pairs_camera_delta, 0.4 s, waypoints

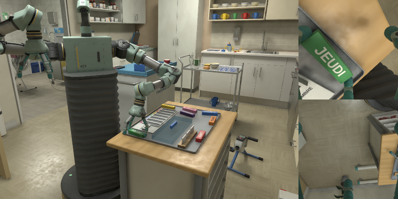R -488 -117 979, 0 95 31, 93 -12 35, 142, tips 0 -82 147, 71 41 147, -71 41 147. L -89 179 1208, -21 98 2, -57 -11 -82, 119, tips 0 68 147, 59 -33 146, -59 -33 147. Base. Camera 584, 0 -95 -31

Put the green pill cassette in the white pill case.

R: position x=+0 y=+0 z=+0 | L: position x=+3 y=-18 z=-4 grip=-23 thumb thumb_x=+0 thumb_y=-7 thumb_z=+1 index index_x=-14 index_y=+7 index_z=+2 middle middle_x=+13 middle_y=+7 middle_z=+2 | base forward=+0 left=+0 turn_left=+0.0
